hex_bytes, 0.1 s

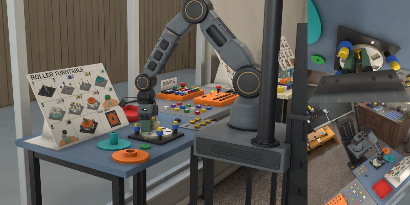R -29 460 1615, 0 100 0, 9 0 100, 17. Base. Camera 496, 0 22 98, 100 0 0

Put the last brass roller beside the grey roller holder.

800800800800800800FFF800800800
